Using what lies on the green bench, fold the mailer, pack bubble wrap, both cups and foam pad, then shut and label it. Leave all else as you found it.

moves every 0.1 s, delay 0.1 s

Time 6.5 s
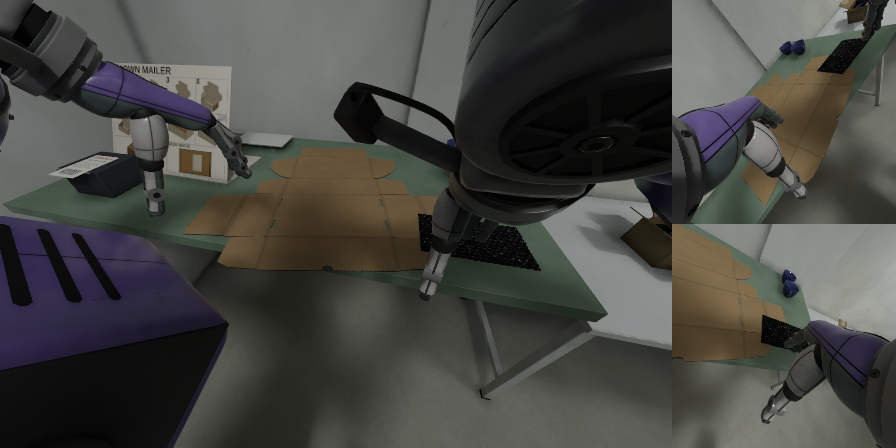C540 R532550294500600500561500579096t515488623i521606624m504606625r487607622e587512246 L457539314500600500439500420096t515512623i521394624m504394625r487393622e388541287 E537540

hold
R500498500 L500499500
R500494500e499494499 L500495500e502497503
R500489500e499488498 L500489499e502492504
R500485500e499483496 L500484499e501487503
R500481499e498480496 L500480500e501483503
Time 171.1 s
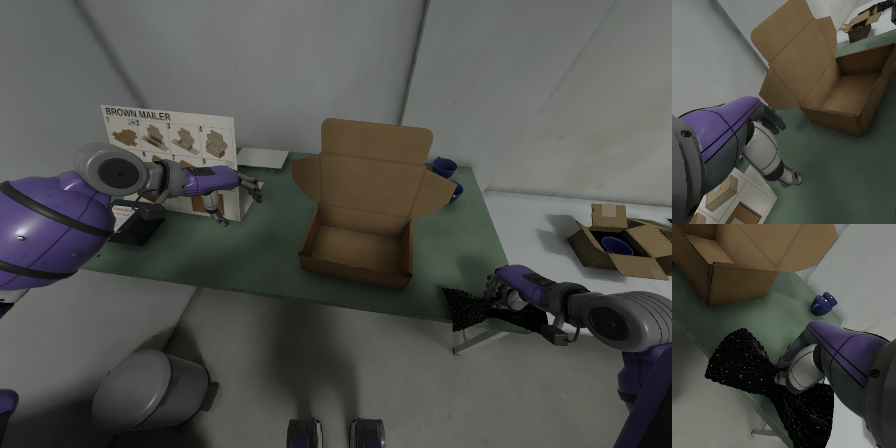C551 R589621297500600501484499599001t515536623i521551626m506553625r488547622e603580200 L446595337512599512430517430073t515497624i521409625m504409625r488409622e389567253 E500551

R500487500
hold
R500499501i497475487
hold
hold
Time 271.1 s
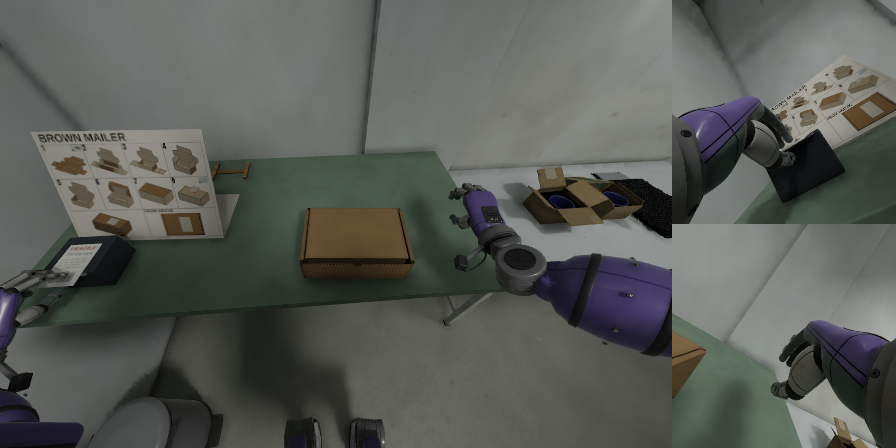C551 R576605348500571571501429571036t515521624i521573626m504572626r487574622e621555246 L344619304494553585504585447012t516468625i524441625m506442625r490460566e411597227 E500551

Lt500497500i500501500m500501500
Lt500494498i500502499m500501499
Lt499498500i500501500m500499500r500500501
Lt500498500i500501500m500501500
Lt500494499i499503499m500503499r500500499
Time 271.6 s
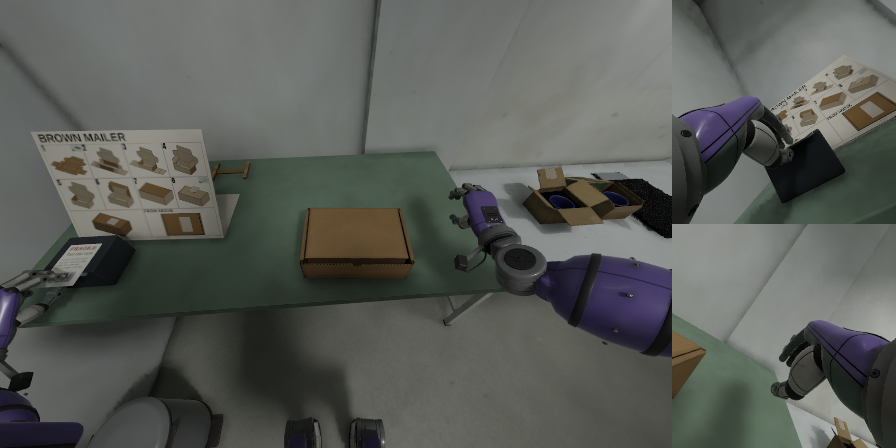C551 R576605348500571571501429571036t515521624i521573626m504572626r487574622e621555246 L344619304494553585504585447006t515464624i524443625m506443625r490460566e411596227 E500551

Lt500499500i500499500m500500501r500499500
Li500499500m500499500r500500501
L500500500i501499501r500500501e498499496
Lm500499500e495496488
Le491493482
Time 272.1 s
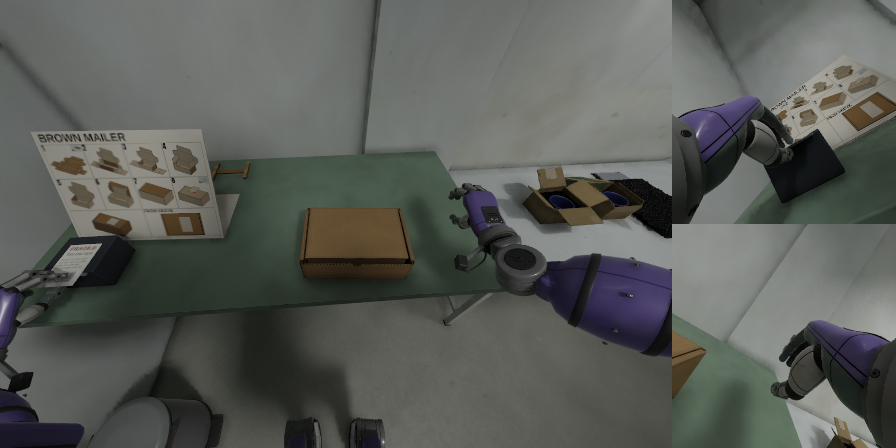C551 R576605348500571571501429571036t515521624i521573626m504572626r487574622e621555246 L344619304494553585504585447005t515463624i524443626m506443625r490460567e411596226 E500551

Le490492481
Le490492484
Li500502499e489490485
Lt500496500i500506500m500505500
Le496496496
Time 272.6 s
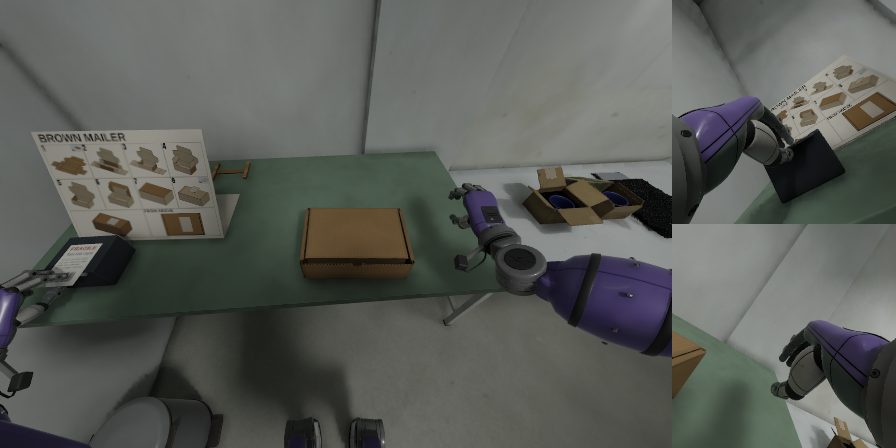C551 R576605348500571571501429571036t515521624i521573626m504572626r487574622e621555246 L344619304494553584504585447005t515463624i524444625m506443625r490460566e406592218 E500551

L500500501t500496500i499500500m500505500
L500501501t500496499i498504499m500502499r500500499
L500499500t501491496i498506497m500504497r500500497
L500495499t501486495i498509497m499506496
L501489497t501487495i498509496m499507496r500500497
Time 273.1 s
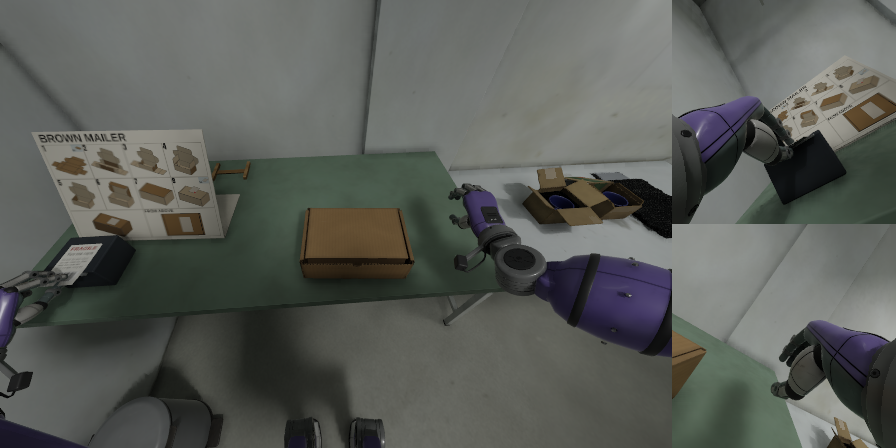C551 R576605348500571571501429571036t515521624i521573626m504572626r487574622e620555246 L344618304494553585504585447000t515459623i524447626m506446625r490460564e405591216 E500551

L501482494r500500497
L500469491r500500497
L500456490r500500497
L509453493r500499497
L522458497
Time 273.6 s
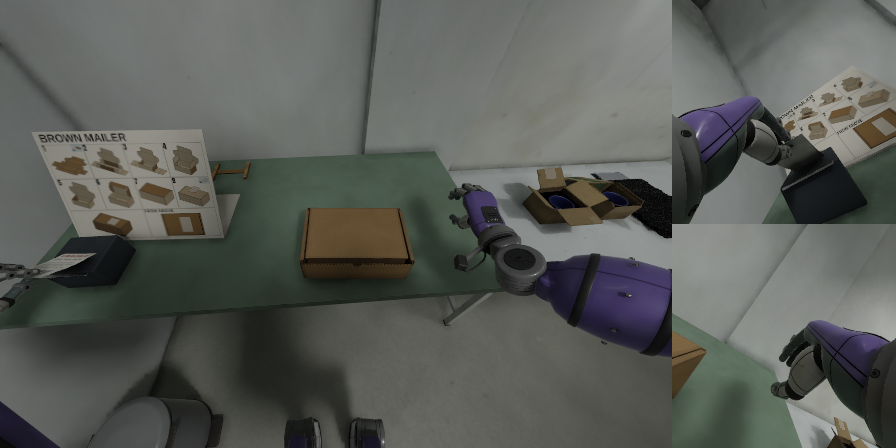C551 R576605348500571571501429571036t515521624i521573626m504572626r487574622e621555246 L346601300494554584504584447000t515458623i523448625m506447625r490459559e404587203 E500551

L536468502501501500500r500499497
L545481507502501500500
L551492511502501500500
L552496513i499506498r500499499e523510488
L552499514502501500500e521510492
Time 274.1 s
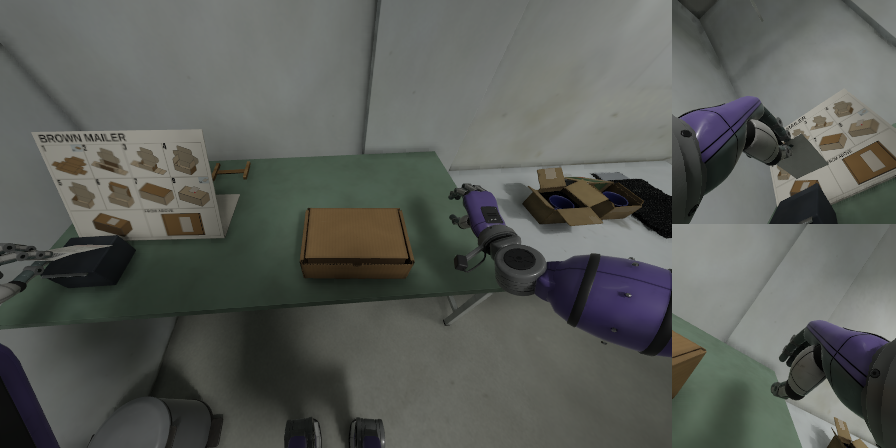C551 R576605348500571571501429571036t515521624i521573626m504572626r487574622e620555246 L366591303495552585504585448000t515459623i523448625m506447625r490458556e410587193 E500551

L552500516e518509495
L552501516501502500500
L552501514501502500500
L552501513
L552500514502501500500
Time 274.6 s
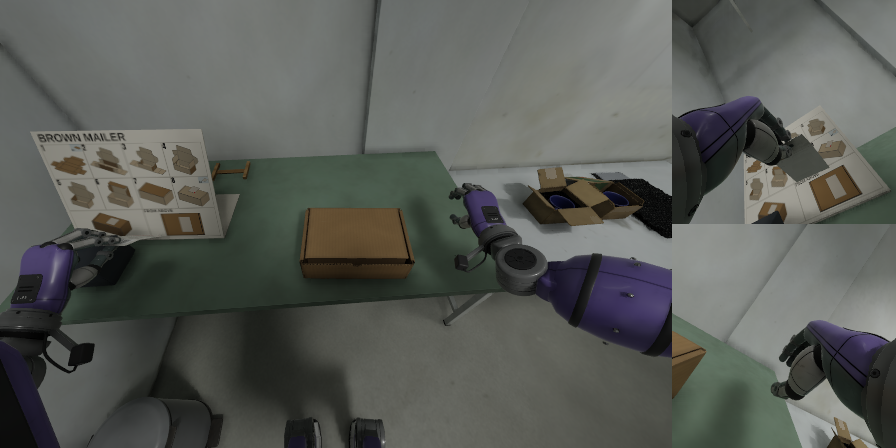C551 R576604348500571571501429571036t515521624i521573626m504572626r487574622e621555246 L396591312496551586503586449000t515459623i524448625m506447625r490457556e421590189 E500551

L552499515
L552499515501501500500
L552500515501501500500
L551500514501502500500
L551500514
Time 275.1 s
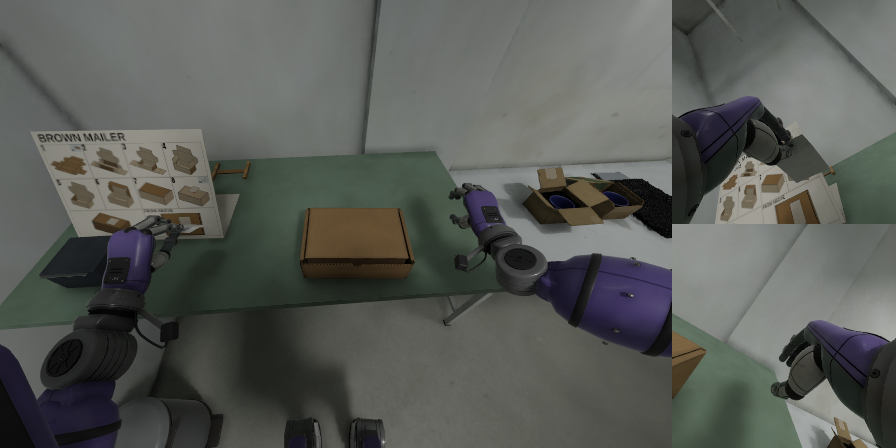C551 R576604348500571571501429571036t515521624i521573626m504572626r487574622e621555246 L421591319497548587502587452000t515459623i524448625m506447625r490457556e424593191 E500551

L552499513501501500500e505509516
L551499513501501500500e509512518
L552499514501502500500e513514522
L552500514501502500500e518515523
L552499513e525515522
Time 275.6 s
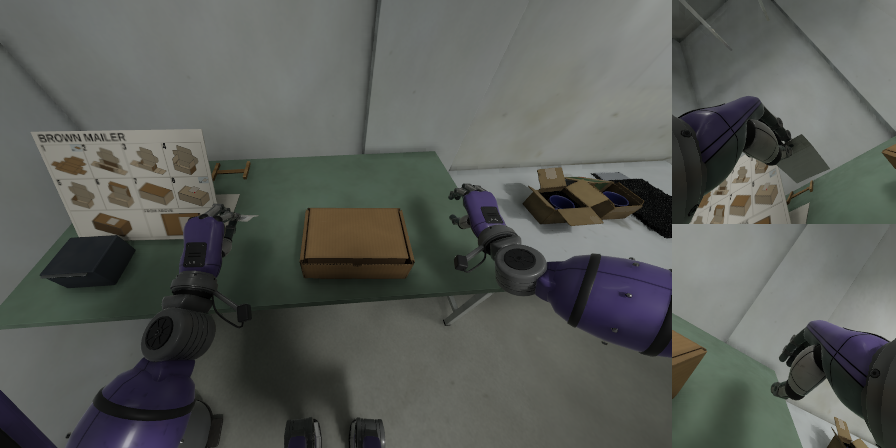C551 R576605348500571571501429571036t515521624i521573626m504572626r487574622e620555246 L449590327498547588501588453000t515459623i524448625m506447625r490457556e428600200 E500551

L553500511501501500500e529513520
L553500509e521510522
L554500508501502500500e511508527
L553501507e505506531
L552502504501501500500e504505532
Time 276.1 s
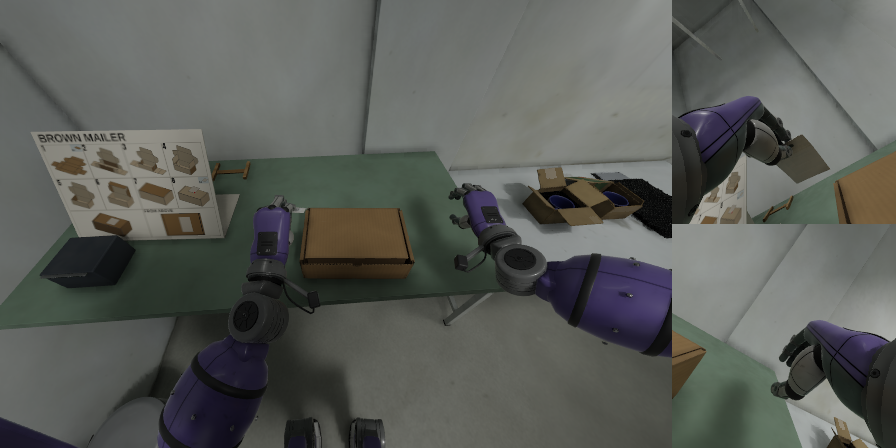C551 R576605348500571571501429571036t515521624i521573626m504572626r487574622e621555246 L480590332500545589500589455000t515459623i524448625m506447625r490457556e441607216 E500551

L554502502501501500500e507504534
L554503501e510503536
L553503501500501500500e516502535
L552504500e525501526
L547503500500501500500
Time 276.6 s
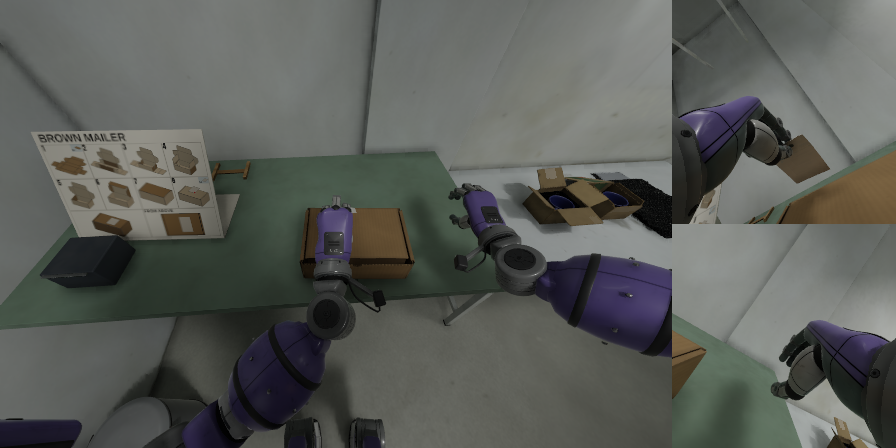C551 R576605348500571571501429571036t515521624i521573626m504572626r487574622e621555246 L506592333500544590500590456000t515459623i524448625m506447625r490457556e446608231 E500551

L535501500
L520502500
L508501500
hold
hold
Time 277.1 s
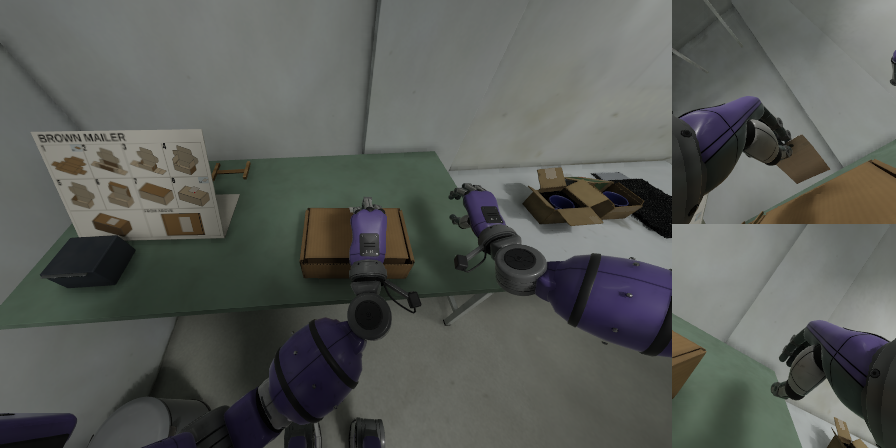C551 R576605348500571571501429571036t515521624i521573626m504572626r487574622e621555246 L519593333501544590500590456000t515459623i524448625m506447625r490457556e457608235 E500551

L499502500
L499511499
L500519498499499500500
L500520496494498500500
L500516495489499500500
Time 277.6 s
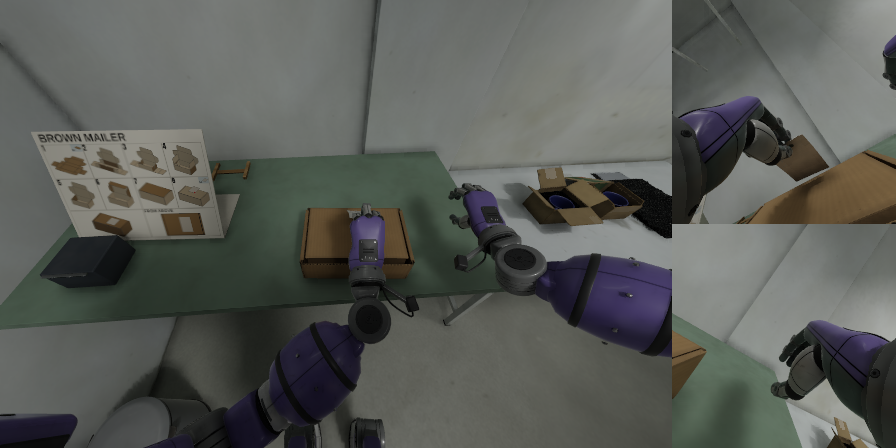C551 R576605348500571571501429571036t515521624i521573626m504572626r487574622e621555246 L519599332500547588500588453000t515459623i524448625m506447625r490457556e457608234 E500551

L499515493485500500500
L499516492484500500500e503500492
L499516493483500500500e499500500
L499515495483500500500e501500503
L499512497484500500500e502500506
